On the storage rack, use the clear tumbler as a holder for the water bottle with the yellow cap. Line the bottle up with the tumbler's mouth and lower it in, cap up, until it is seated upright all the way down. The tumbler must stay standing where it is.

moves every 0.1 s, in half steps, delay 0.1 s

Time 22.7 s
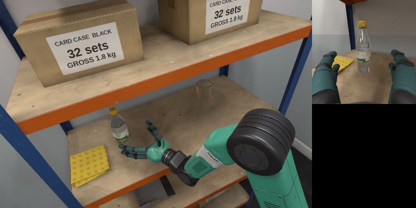C539 R463647381425500567567500575126t518426647i518574647m482574647r482426647e539583312

R446502549t500510500i500491500m500491500r500509500
R438502556t500506501i500490502m500490502r500510502
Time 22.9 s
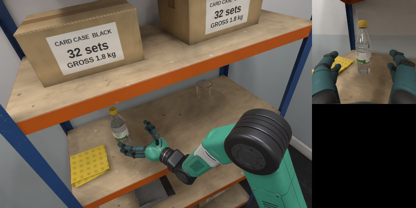C539 R460647384425500567567500575119t518432647i518568647m482568647r482432647e538584314

R435502558t500499500i500497500m500497500r500503500
R437502554t500507499i500490499m500490499r500510499
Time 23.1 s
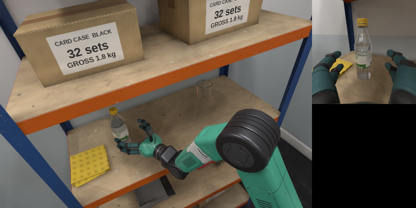C539 R454647389425500567567500575109t518437647i518562647m482562647r482438647e534586317

R448500545501500502500t500508499
R463500531t500509499i500491499m500491499r500509499
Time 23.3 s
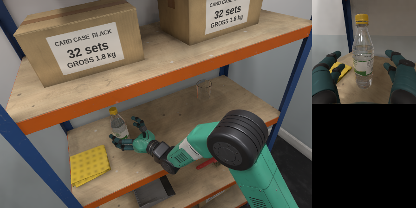C539 R448647394425500567567500575103t518439647i518558647m482558647r482442647e531589320

R482500516t500508500i500489500m500489500r500511500
Rt500507500i500488500m500488500r500512500
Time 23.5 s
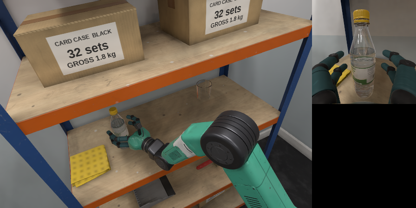C539 R444647398425500567567500575090t518445646i518552647m482552647r482448647e528591322

R500500500t500507500i500488500m500488500r500512500
R500500500t500508500i500488500m500488500r500512500
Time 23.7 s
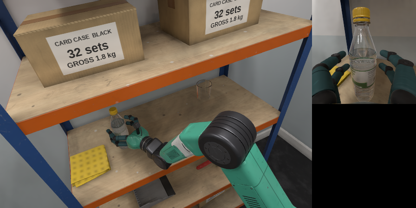C539 R443647399425500567567500575078t518450647i518544647m482544647r482456647e528592323

Rt500508500i500488500m500488500r500512500
Rt500508500i500494500m500494500r500499500
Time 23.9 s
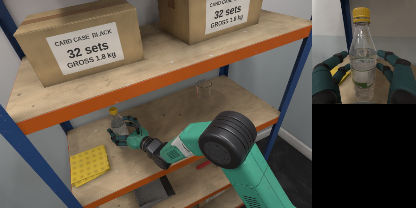C539 R443647399425500567567500575066t518455646i518538647m482537647r482461647e528592323

Rt500512500i500501500m500501500
Rt500505499i500492498m500492498r500509498
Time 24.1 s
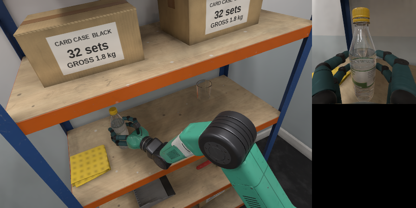C539 R443647399425500567567500575059t518460647i518535647m482535647r482461647e528592323

Rt500516497i500472492m500472492r500528494
R500500500t500527492i500455482m500456482r500542485
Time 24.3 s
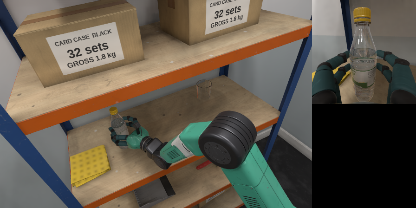C539 R443647399425500567567500575058t518462647i518536647m482536647r482461647e528592323

Rt500532490i500453480m500453480r500547482
Rt500532490i500456481m500456481
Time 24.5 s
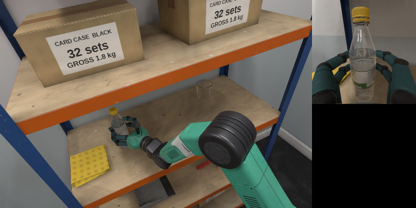C539 R443647399425500567567500575053t518462646i518532646m482532646r482463646e528592323

R499492498
R499484498
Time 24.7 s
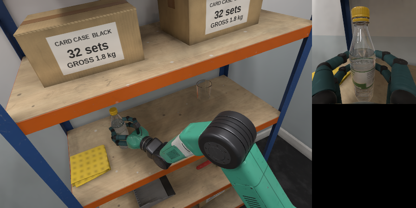C539 R443647399425500567567500575051t518463646i518531646m482531646r482463646e528592323

R501466497
R502446499
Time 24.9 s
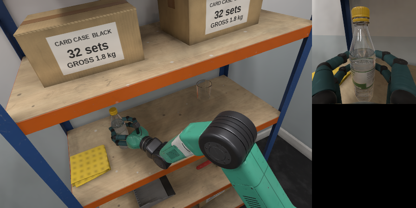C539 R443647399425500567567500575051t518464646i518531646m482531646r482464646e528591322

R502424499
R500414500
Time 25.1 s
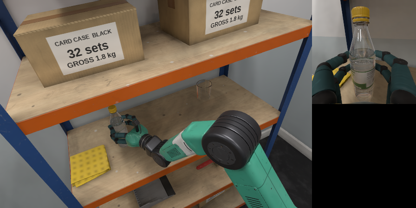C539 R443642399425500567567500575051t518464646i518531646m482531646r482464646e530590321

R502410499
R502412499
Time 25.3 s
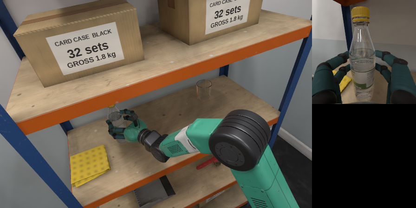C539 R443635399425500567567500575051t518464646i518531646m482531646r482464646e533587318

R502428499
R500448500
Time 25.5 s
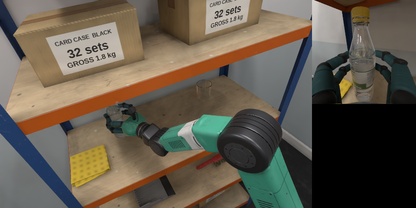C539 R443626399425500567567500575051t518464646i518531646m482531646r482464646e536585315

R500472500
R499486498
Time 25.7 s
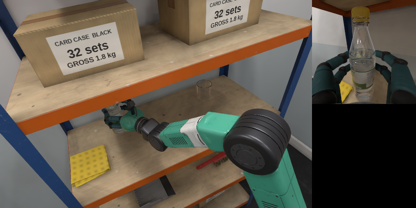C539 R443621399425500567567500575051t518464646i518531646m482531646r482464646e538583313

hold
hold
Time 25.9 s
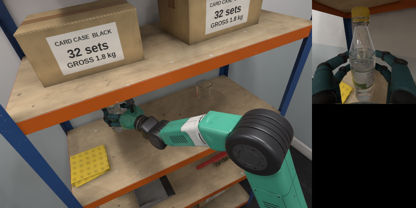C539 R443620399425500567567500575051t518464646i518531646m482531646r482464646e539583312

hold
R519498511500504500500
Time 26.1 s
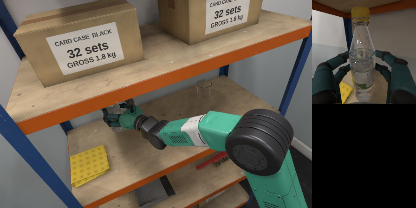C539 R443619398425500567567500575051t518464646i518531646m482531646r482464646e539583312

R538498526500508500500
R567496545500514500500
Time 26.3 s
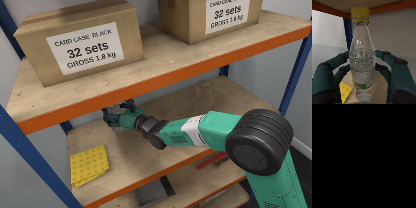C539 R443620399426500567567500574051t518464646i518531646m482531646r482463646e539583312

R582496557500516500500
R590498563500518500500
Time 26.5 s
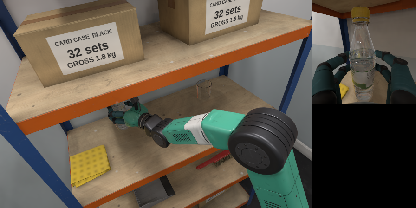C539 R449619403429500570570500571051t518464646i518531646m482531646r482464646e541582313

R591498565500518500500
R591500565500520500500
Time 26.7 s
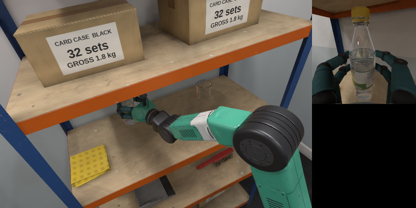C539 R457619409433500574574500567051t518464646i518531646m482531646r482464646e544582313

R591498565498520501500
R590498566498520501500
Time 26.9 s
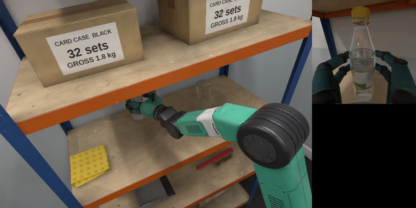C539 R466619415437500578578500563051t518464646i518531646m482531646r482464646e546582315

R590496566500520500500
R591496568499520498500
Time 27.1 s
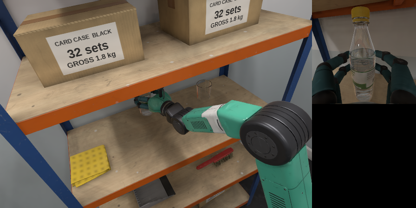C539 R475619421442500582582501558051t518464646i518531646m482531646r482464646e548581316

R592498567499520498500
R593498568500520500500
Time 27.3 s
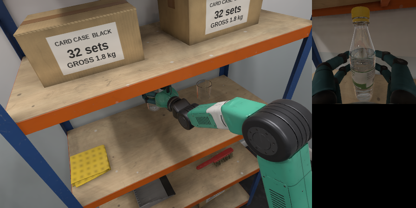C539 R484619428448500585585500552051t518464646i518531646m482531646r482464646e550582318

R593498568500520500500
R592498570500518500500
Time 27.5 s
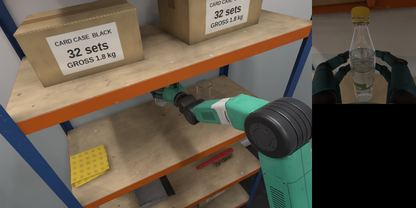C539 R493619435453501588588500547051t518464646i518531646m482531646r482464646e552582320

R596498569500520500500
R596500569500520500500
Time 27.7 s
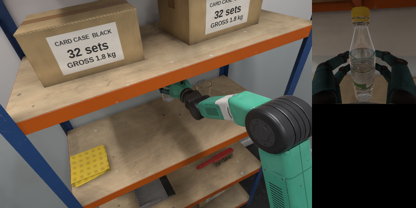C539 R502619441458501591591500542051t518464646i518531646m482531646r482464646e554583322

R593498568500520500500
R591496568500518500500
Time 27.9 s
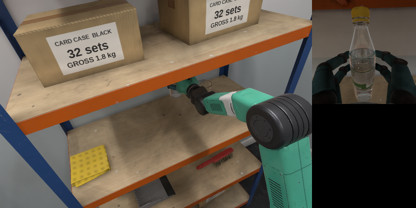C539 R511619448464501593593500536051t518464646i518531646m482531646r482464646e555584326

R591496568500520500500
R587498566500520500500
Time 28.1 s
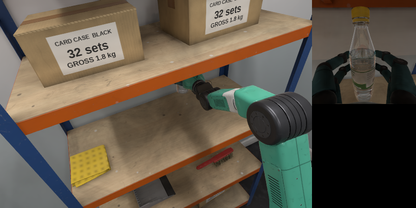C539 R520619455470501595595500530051t518464646i518531646m482531646r482464646e557585329

R581498560500518500500
R566498548500514500500i500458482m500458482
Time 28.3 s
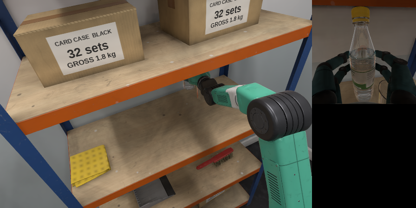C539 R529619461476501597597500524051t518464646i518531646m482531646r482464646e559587333

R550498534500510500500
R525498517500506500500
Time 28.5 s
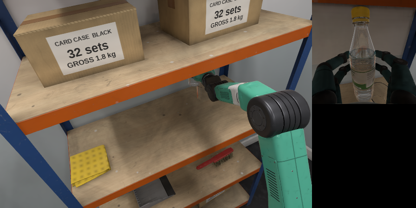C539 R536619467481501598598500519050t518464646i518531646m482531646r482464646e560589336

R510498505
hold
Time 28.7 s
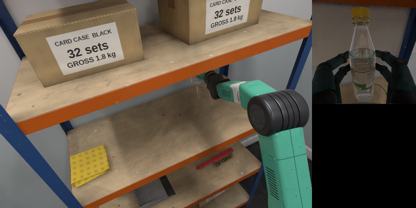C539 R540619469483501599599500517050t518464646i518531646m482531646r482464646e561590338

R499498498
hold
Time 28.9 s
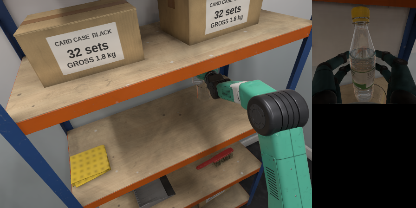C539 R540619469484501599599500516050t518464646i518531646m482531646r482464646e561590338

R508498502
R527500504
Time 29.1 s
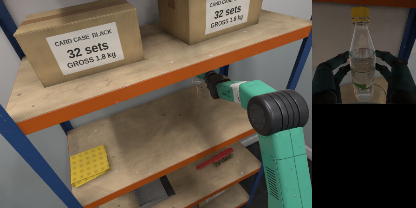C539 R540619469484501599599500516050t518464646i518531646m482531646r482464646e561590338

R541502509
R547506510
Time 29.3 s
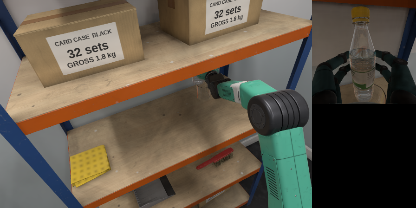C539 R541619469484501599599500516050t518464646i518531646m482531646r482464646e562590338

R536512508501500502500
R524518504
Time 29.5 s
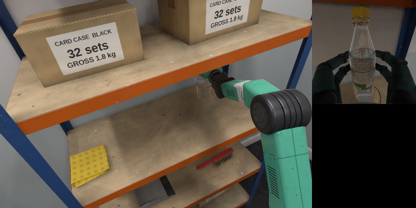C539 R546620470484501599599500516050t518464646i518531646m482531646r482464646e563590339

R510524501
R504524500
